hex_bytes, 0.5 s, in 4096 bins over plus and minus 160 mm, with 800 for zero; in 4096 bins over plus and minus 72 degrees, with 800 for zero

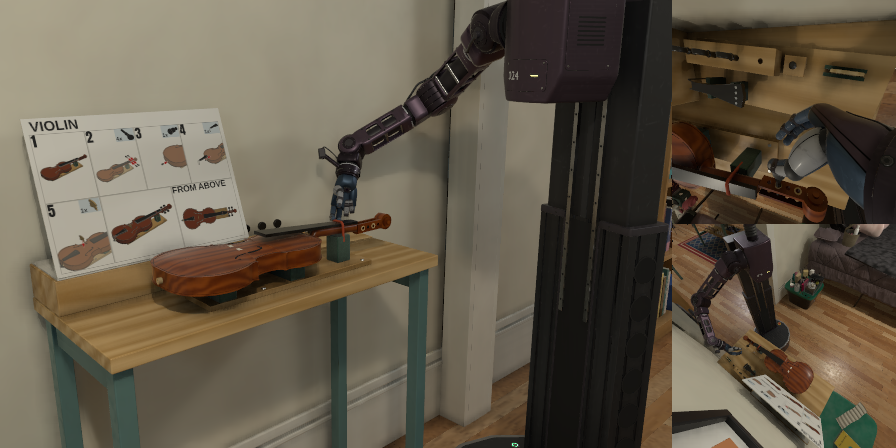R 2 353 1527, -5 27 -96, -19 94 27, 27, tips 12 20 104, 20 59 105, 5 60 105, -9 35 52, -18 33 48. Base. Camera 1248, 0 24 97, 100 1 0

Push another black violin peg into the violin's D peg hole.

ADB86E73F53482C59EAA28008008008008008008008008008017FE811800800800800800800
